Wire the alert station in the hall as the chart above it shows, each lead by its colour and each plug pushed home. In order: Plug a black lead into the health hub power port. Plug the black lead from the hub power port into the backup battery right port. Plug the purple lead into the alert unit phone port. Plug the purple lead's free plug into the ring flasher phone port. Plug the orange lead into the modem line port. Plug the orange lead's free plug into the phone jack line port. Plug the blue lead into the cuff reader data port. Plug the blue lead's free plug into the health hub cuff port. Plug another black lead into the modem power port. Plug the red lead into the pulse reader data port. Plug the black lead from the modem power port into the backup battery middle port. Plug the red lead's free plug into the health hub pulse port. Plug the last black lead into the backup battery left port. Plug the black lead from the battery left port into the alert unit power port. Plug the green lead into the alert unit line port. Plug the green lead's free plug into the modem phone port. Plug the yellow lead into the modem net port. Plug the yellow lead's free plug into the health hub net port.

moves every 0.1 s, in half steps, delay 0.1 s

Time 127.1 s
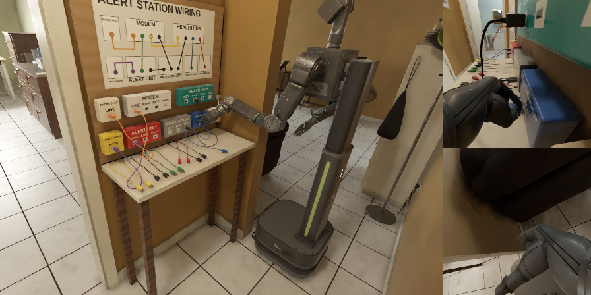C526 R644643623439533428462568563081t513490603i518589604m503589605r489590602l476588586e731567610 L477618567441574532551502586000t503461600i515449606m506462553r492464547l481465543e573598527

hold
hold
Lt510490497
L500504500t505495499i501509497
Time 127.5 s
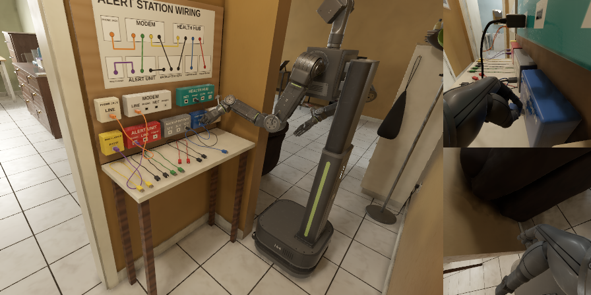C526 R644643623439533428462568563081t513490603i518589604m503589605r489590602l476588586e731567610 L477618567441574532551503586000t503461600i515450606m506462553r492464547l481465543e573598527

L503510501501500497500t500500499i500499500
L504512503t500501500
L501510502t500502500i499498500
L498506501501500497500t500503501i499498500
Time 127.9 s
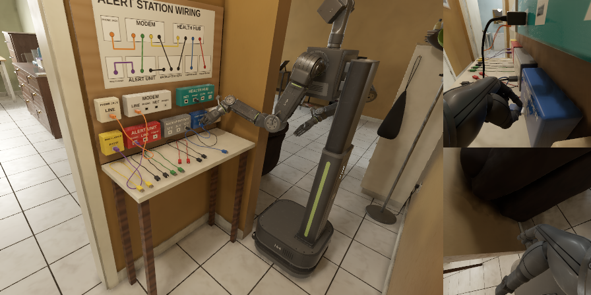C526 R644643623439533428462568563081t513490603i518589604m503589605r489590602l476588586e731567610 L477618567442575532550502586000t503462600i515448606m506462553r492464547l481465543e573598528

Lt500504501i499497500
Lt504511503i499493500m500501504r500502502l500500502
Lt506512503i498493500m500500505r500502505l500502504
Lt507510503i498492500m500500505r500501504l501502505
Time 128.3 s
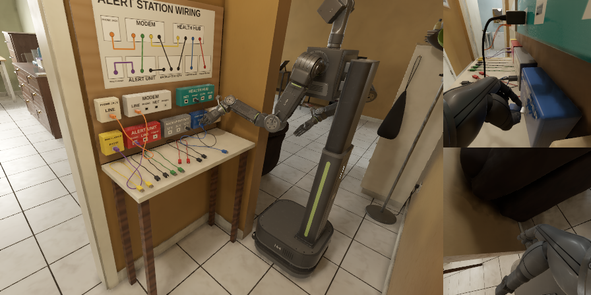C526 R644643623439532428462568563081t513490603i518589604m503589605r489590602l476588586e731567610 L477618568442575532550502586003t505470602i515445605m506463555r492465548l481465544e573598528

Lt505506502i497493500m500500505r500499504l500501503
Lt504504501m500501504r500500504
Ll500500501
L501502493502508499500t503502500m500500502l500500501
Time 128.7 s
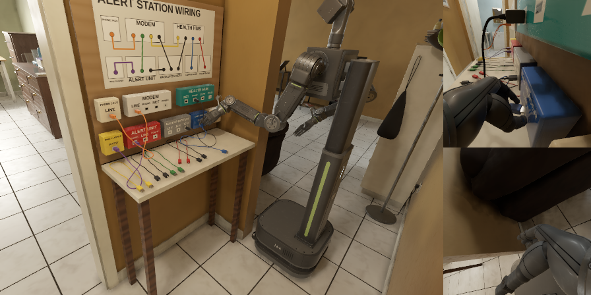C526 R644643623439533428462568563081t513490603i518589604m503589605r489590602l476588586e731567610 L477619568442575532551501586014t510477604i512439605m506464561r492466553l481466548e573598528

L505502487502518499500t503502501r500500501l501501502
L509500481503526501500t503502501i499501501r500500501l501501502
L510498478503530501500t501500500i500500501
L507498481503524501500t500494500i501505500
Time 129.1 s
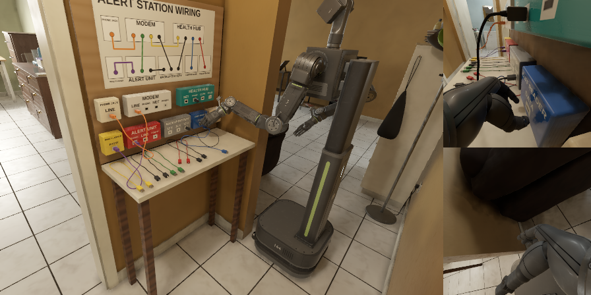C526 R644643623439533428462568563081t513490603i518589604m503590605r489590602l476588586e731567610 L478619566447575540560501580017t513480605i511437606m506464562r492466555l482467550e575599523

Li501508500
L501500497500506500500i501508500
L498502501500502500500t499495500i500507500
Lt500495500i501507500
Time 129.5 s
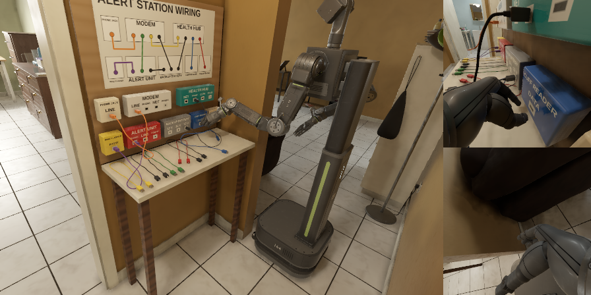C526 R644643623439533428462568563081t513490603i518589604m503589605r489590602l476588586e731567610 L479619565450574544567500574007t513474605i513445606m506464562r492466555l482467550e575599517

Lt500495500i501507500
L499500498t500495500i501507500
Lt500495500i501507499
L498500501t500495500i501506499
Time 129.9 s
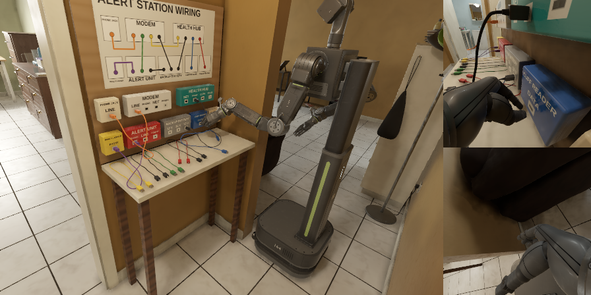C526 R644643623439533428462568563081t513490603i518589604m503589605r489590602l476588586e731567610 L478620565450574545567500574000t513468605i514453606m506463562r492466555l482467550e575599516

Lt500496498i501506498
L500500500t501489496i502511496m500500498r500500498l500500499
Lt501483492i503518492m500500497l500500498
Lt502480491i503520490r500500497l501500498
Lm500500497
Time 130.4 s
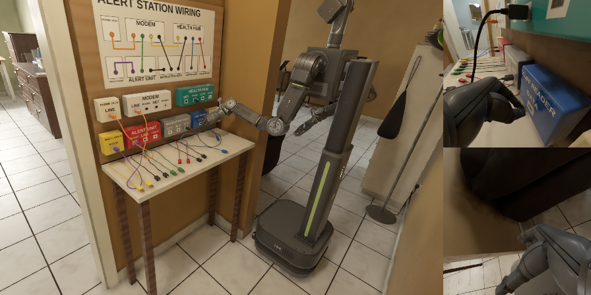C526 R644643623439533428462568563081t513490603i518589604m503590605r489590602l476588586e731567610 L478620565450574545567500574000t512464604i515458605m506463560r492466554l482467549e575599517

L503488501503502512500t503485494i502515493m500500499
L506468504508508527500t503499498i500501498m500500501r500500501l500500501
L517454503510514546500t502513500i498487500m499500503r500500502
L529452502512522558500t502517501i498483500m499500503
